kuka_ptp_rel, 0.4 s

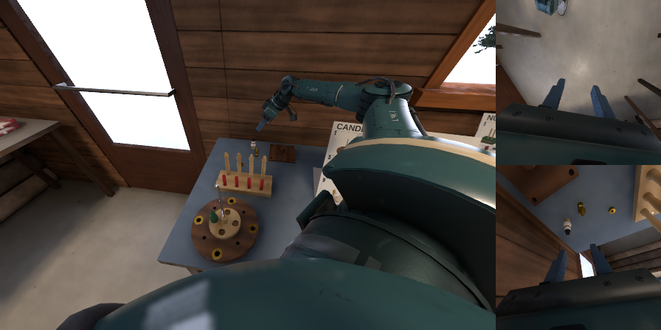R joints 93 74 -103 65 -66 57 140, 535 -552 166, 45 20 -87, -39 92 0, 44. L joints 25 106 -17 110 107 -93 26, 328 469 284, 0 -1 -100, -20 98 0, 50. Torso joints 395. Base. Head -43 43. Camera 90 -56 548, 53 -49 -69, -68 -73 0

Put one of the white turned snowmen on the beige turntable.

R: PTP_REL {A1 -3.80, A2 -4.25, A3 -7.89, A4 -3.05, A5 1.00, A6 -13.44, A7 11.62}
L: PTP_REL {A1 -0.02, A2 0.00, A3 0.20, A4 -0.06, A5 0.07, A6 -0.17, A7 -0.01}
SET_torso({t1 -1.0})
